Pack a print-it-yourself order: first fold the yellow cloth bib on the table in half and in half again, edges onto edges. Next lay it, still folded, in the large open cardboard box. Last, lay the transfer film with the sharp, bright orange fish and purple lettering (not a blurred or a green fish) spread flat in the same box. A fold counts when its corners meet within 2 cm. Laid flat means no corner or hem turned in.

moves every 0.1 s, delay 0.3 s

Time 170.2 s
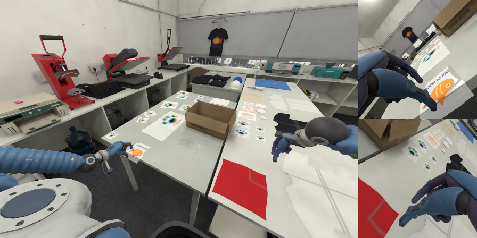C533 R612615344488599496540508591016t517518644i515567642m506533580r491531570e686567226 L418653380528578556465563430025t516487645i515430642m506465580r491468571e322544281

L495524488524502488500e520531577
L498526493523502487500e527541584
L500524497521502489500
L501519500517501492500
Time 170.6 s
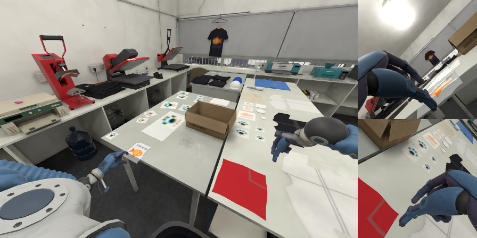C533 R612615344488599496540508591016t517518644i515567642m506533580r491531570e686567227 L415660374541548578478588458025t516487645i515430642m506465580r491468571e326554301

L501512500511500495500
hold
R500498498 L501500500502499499500
hold
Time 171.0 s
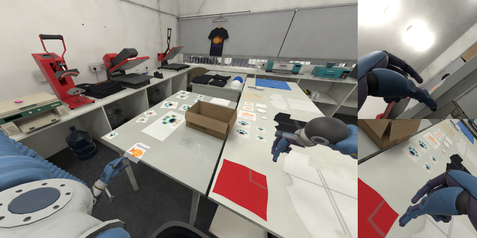C533 R612615343488599496540508591016t517518644i515567642m506533580r491531570e686566225 L415668373548522585490598481025t516487645i515430642m506465580r491468571e336569323

L500499500
hold
R501499499 L500498499
L501498500
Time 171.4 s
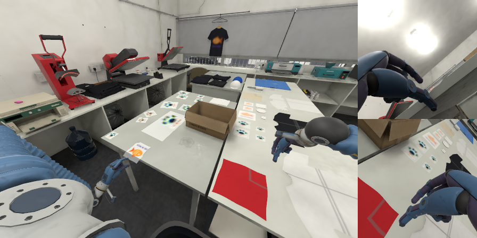C533 R612615344488599496540508591016t517518644i515567642m506533580r491531570e685566226 L415668373548520586491598482025t516487645i515430642m506465580r491468571e337570326

L505498507
L509498515
L511498519
L511498519
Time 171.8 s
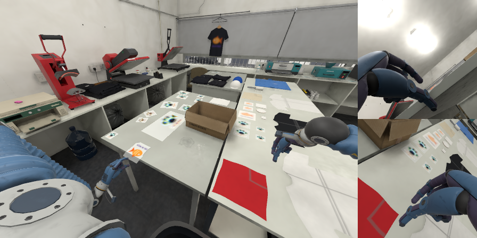C533 R612615344488599496540508591016t517518645i515567642m506533580r491531570e686567226 L416668375547520586491598482025t516487645i515430642m506465580r491468571e337570326

L507498512
R500498498 L503498504
hold
hold
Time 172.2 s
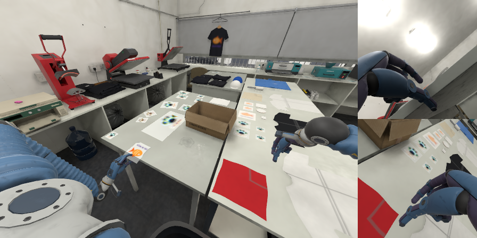C533 R612615344488599496540509591016t517518645i515567642m506533580r491531570e685567226 L420668382547520586491598482025t516487645i515430642m506465580r491468571e339572328

L500496498i500501500
L500494499t499496500i500505500
L500494499
L500494498i500505500
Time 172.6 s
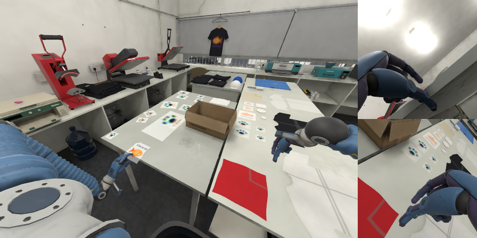C533 R612615344488599496540508591016t517518644i515567642m506533580r491531570e686566226 L420668382547520586491598482025t516487645i515430642m506465580r491468571e339571328

L500494498t499496500i500505500
L500493499t498496500i499505500
L500493499t498496500i499505500
L500494498t498496500i500505500
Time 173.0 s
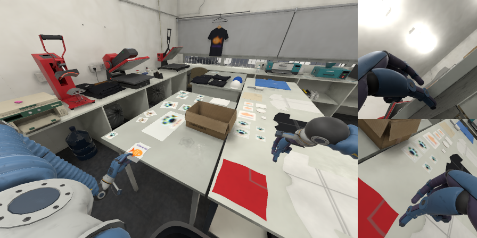C533 R612615344488599496540508591016t517518644i515567642m506533580r491531570e686566226 L420666382547520586491598482018t517484645i515437642m506465580r491468571e337570326

Li500506500
Lt498496500i500506500
Lt499496500i500506500
Li500506500
